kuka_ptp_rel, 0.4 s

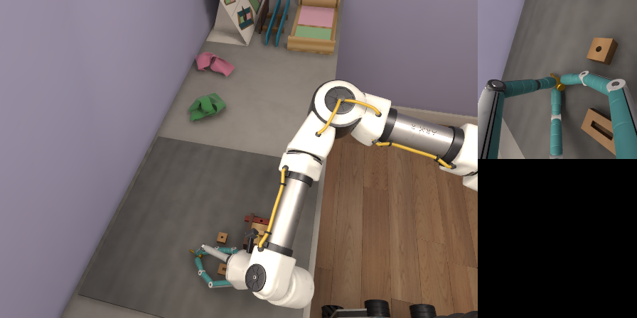R joints 104 21 -114 99 -139 86 113, 707 -112 25, 74 -35 -57, -52 24 -82, 9, tips 0 -9 198, 12 5 199, -11 4 199. Torso joints 281. Camera 548 173 846, 9 -59 -80, -99 -11 -3

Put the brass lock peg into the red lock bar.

PTP_REL {A1 1.18, A2 0.51, A3 0.74, A4 0.62, A5 1.05, A6 0.47, A7 -0.95}
GRIP(0.0)
